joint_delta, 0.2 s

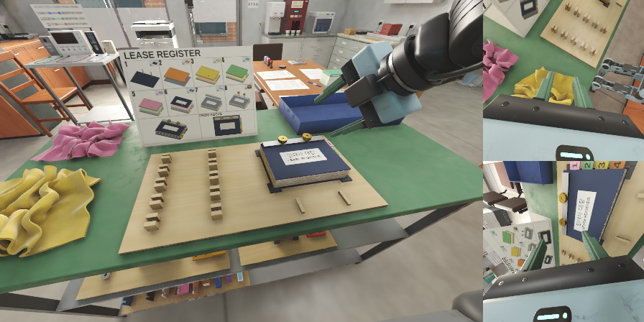R joints 151 61 -87 123 -93 78 136, 520 -228 198, 58 19 -79, -74 -28 -61, 69. L joints 113 74 -40 95 119 -101 -37, 476 397 222, 21 -57 -79, -93 -36 1, 36. Torso joints 280. Base. Head -7 44. Camera 233 -9 365, 71 -8 -70, -11 -99 0

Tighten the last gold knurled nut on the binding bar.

R502511506518493491507500 L500500500500500500500500 B500500500
